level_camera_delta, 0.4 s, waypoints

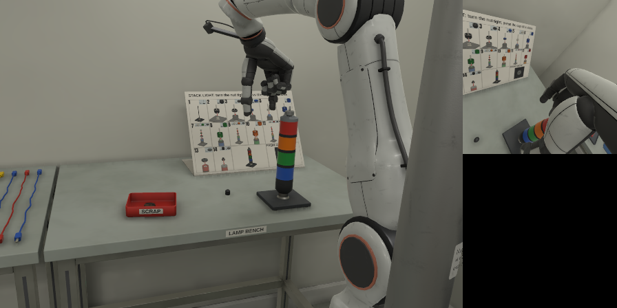R 88 185 1124, 0 100 1, 64 -1 77, 64, tips 22 10 177, 22 127 178, 9 62 106, -14 57 94, -30 56 84. Camera 461, 1 28 96, 100 -4 0

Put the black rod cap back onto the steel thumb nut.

R439581515501495500476t500515500i500480500m500500500r500500500l500500500
